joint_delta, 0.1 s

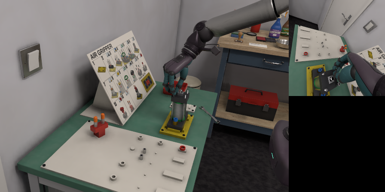R joints 42 20 31 101 30 49 -80, 515 -21 151, -1 0 -100, 66 75 -1, 1, tips 14 39 123, 24 55 125, 6 56 124, -10 41 58, -21 41 52. Torso joints 634. Base. Camera 344 881 588, 27 -85 -46, -94 -33 6

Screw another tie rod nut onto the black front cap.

R454428460578504353697499t503509497i499496499m500498500r500501498l500501499 B500500500
